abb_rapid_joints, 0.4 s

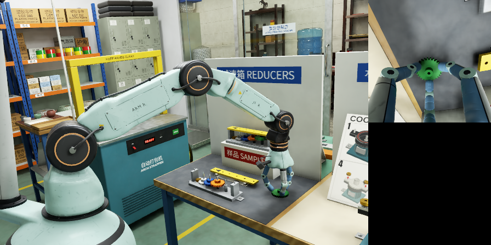R joints 39 59 62 6 53 -71, 482 -413 22, 0 0 -100, 88 48 0, 39, tips 0 -28 147, 24 14 147, -24 14 147. Torso joints 280. Base. Camera -543 -629 553, 84 48 -25, 47 -88 -9
MoveAbsJ [39.1,58.8,62.3,6.0,53.2,-71.1], vmax, fine, tool0;
g_MoveTo 39.5;
Set_thumb [0.0,-27.5,146.8];
Set_index [24.2,13.8,146.8];
Set_middle [-24.2,13.7,147.1];
Set_torso [280.0];
Set_base [0.0,0.0,0.0];

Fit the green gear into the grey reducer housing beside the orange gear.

g_MoveTo 23.7;
Set_thumb [0.0,-18.6,146.9];
Set_index [17.2,9.6,146.9];
Set_middle [-16.2,9.5,147.2];
Set_base [-0.2,0.2,0.0];
